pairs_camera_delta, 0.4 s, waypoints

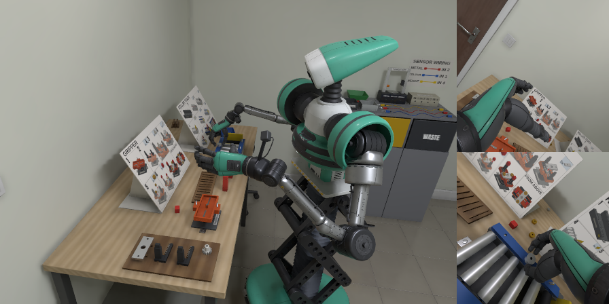R -50 -46 1720, -2 88 47, -99 4 -11, 29, tips 15 25 124, 23 69 125, 6 68 124, -10 42 57, -22 41 51. L -40 -12 1007, -36 -35 86, 93 -12 34, 96, tips 15 12 123, 21 -106 124, 4 -106 125, -13 -107 122, -28 -104 102. Base. Camera 1686, 3 -88 -47

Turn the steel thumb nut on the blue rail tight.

R: position x=-1 y=+0 z=+0 rotation rx=+0.8 ry=-46.1 rz=-24.1 grip=-1 thumb thumb_x=+0 thumb_y=+3 thumb_z=+1 index index_x=+1 index_y=-2 index_z=+1 middle middle_x=+0 middle_y=-3 middle_z=+2 ring ring_x=+0 ring_y=-2 ring_z=+9 little little_x=+1 little_y=-2 little_z=+8 | L: position x=+0 y=+0 z=+0 | base forward=+0 left=+0 turn_left=+0.0
